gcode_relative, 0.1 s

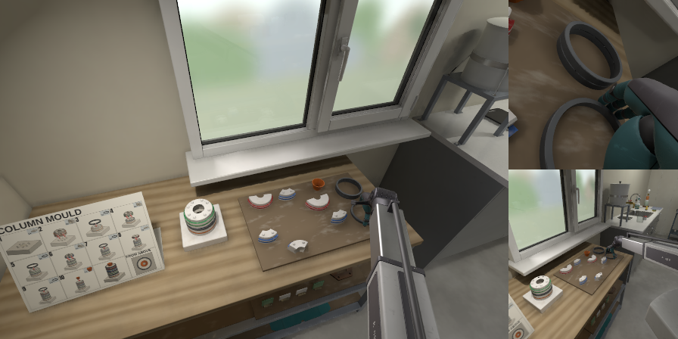R 830 42 24, -2 -8 -100, 98 17 -3, 93, tips 15 -18 118, 21 112 114, 4 114 118, -12 112 116, -28 107 94. Base. Camera 31 205 883, 68 30 -68, 40 -92 0

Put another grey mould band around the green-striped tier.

M100 (thumb) 0.5 1.0 0.1
M100 (index) 0.0 -2.8 0.8
M100 (middle) 0.0 -1.3 0.7
M100 (ring) 0.0 -1.2 0.6
